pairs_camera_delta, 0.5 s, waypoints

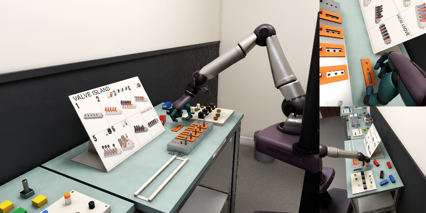R 112 76 1240, 6 95 30, -93 16 -32, 28, tips 16 17 108, 16 76 108, 7 43 74, -10 41 66, -21 39 60. Base. Camera 472, -3 -96 -29

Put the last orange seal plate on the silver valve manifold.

position x=-19 y=+4 z=-14 rotation rx=+1.3 ry=+38.5 rz=+13.1 grip=-1 thumb thumb_x=+1 thumb_y=+2 thumb_z=-2 index index_x=+0 index_y=+0 index_z=+0 middle middle_x=+0 middle_y=+0 middle_z=+0 ring ring_x=+0 ring_y=+0 ring_z=+0 little little_x=+1 little_y=+0 little_z=-1 | base forward=+0 left=+0 turn_left=+0.0
